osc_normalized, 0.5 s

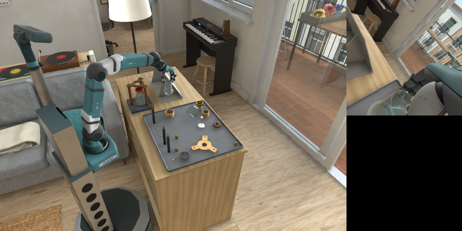R 633 20 294, 0 0 -100, 100 1 0, 46, tips 15 10 124, 21 71 125, 3 71 126. Base. Camera -251 -1056 1094, 51 60 -62, 74 -67 -4

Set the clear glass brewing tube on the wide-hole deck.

[-0.077, 0.322, 0.324, -0.005, -0.002, 0.150, 0.35, 0.000, 0.000, 0.000, 0.000, 0.000, 0.000, 0.000, 0.000, 0.000, 0.000, 0.000, 0.000]
